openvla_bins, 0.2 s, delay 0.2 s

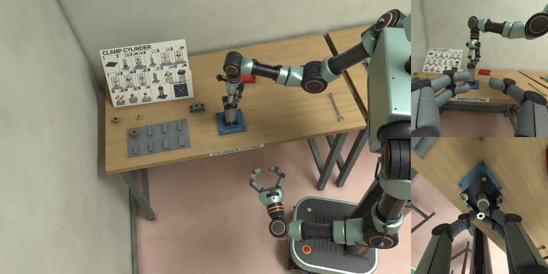R 129 -160 1615, 9 54 83, 48 -76 44, 5, tips 0 -13 146, 12 7 147, -12 11 147. L 222 118 1380, -17 -87 46, 98 -19 2, 29, tips 0 24 129, 12 -23 131, -12 -23 131. Base. Camera 2317, -9 -54 -84

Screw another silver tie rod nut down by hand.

128 127 129 135 169 193 0 128 129 128 128 127 127 128 127 127 128 128 128 128 128 128 59 128 128 128 128 128 128 128 128 128 128 128 128
